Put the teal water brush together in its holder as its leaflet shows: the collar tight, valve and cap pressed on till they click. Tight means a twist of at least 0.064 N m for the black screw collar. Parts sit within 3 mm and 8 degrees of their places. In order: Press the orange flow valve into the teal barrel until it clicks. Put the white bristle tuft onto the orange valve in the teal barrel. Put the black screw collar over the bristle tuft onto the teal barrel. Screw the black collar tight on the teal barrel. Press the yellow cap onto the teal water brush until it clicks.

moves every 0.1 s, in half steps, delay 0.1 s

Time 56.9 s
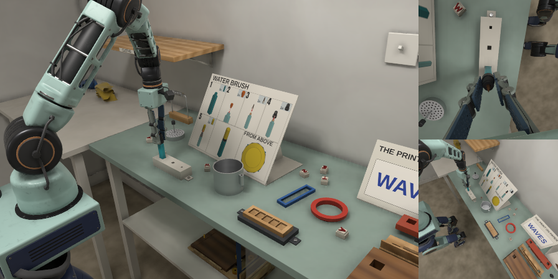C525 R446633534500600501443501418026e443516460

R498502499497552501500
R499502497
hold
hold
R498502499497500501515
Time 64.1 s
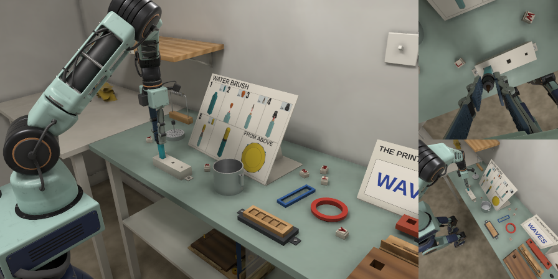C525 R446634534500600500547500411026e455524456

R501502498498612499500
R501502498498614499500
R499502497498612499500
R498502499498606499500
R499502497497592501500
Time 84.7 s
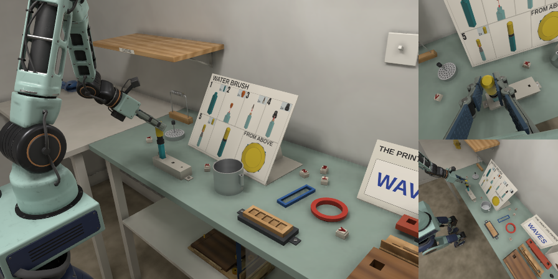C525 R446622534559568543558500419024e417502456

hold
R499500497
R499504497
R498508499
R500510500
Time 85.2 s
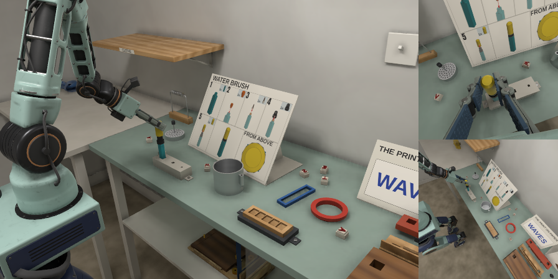C525 R446622534559568543558500419024e416502456

R500508500
R500508500
R500508500
R500510500
R500510500
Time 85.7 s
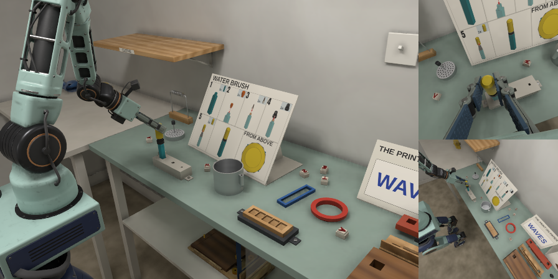C525 R445624534559568543558500419024e418503458

R500508500
R500508500
R500508500
R500510500
R500500500
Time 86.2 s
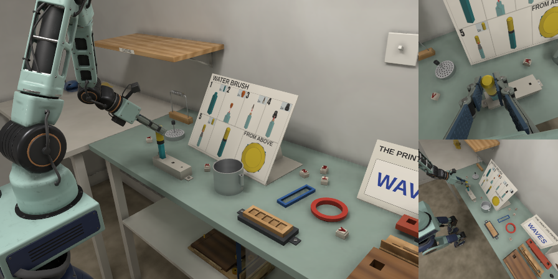C525 R446626534560568543558500419024e419504460

hold
hold
hold
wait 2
R500500500500500500526
hold
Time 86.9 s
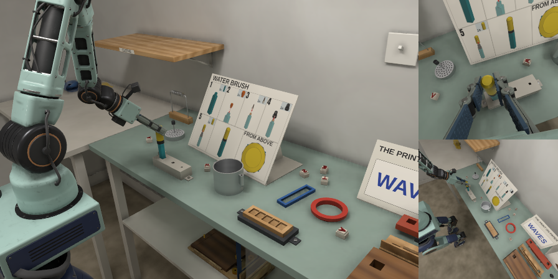C525 R446626534559568542558500419024e419504460

hold
hold
hold
hold
R500492500
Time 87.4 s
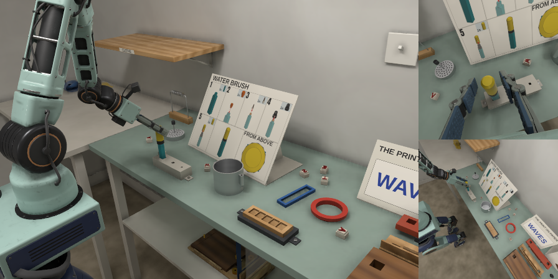C525 R446626534559568542558500419050e419504460

R500480500
R500460500
R500440500
R500430500
R500432500
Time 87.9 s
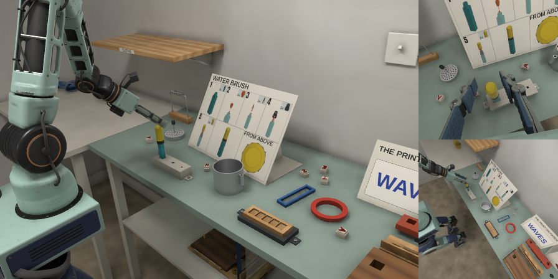C525 R446615534559568543558500419050e413500452

R499442502
R500452500
R502464501
R502476501
R500488500
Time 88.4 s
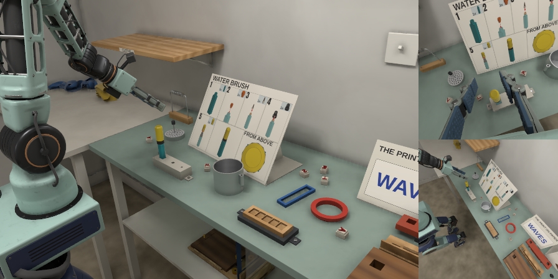C525 R445602534559568543558500419050e404495440

R500494500
hold
hold
hold
hold
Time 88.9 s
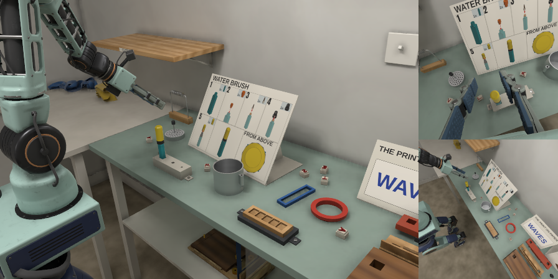C525 R445601534559568543558500419050e403495439

hold
hold
hold
hold
hold
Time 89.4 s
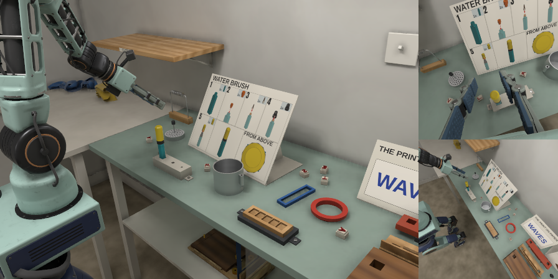C525 R446601534559568543558500419050e403495439

done
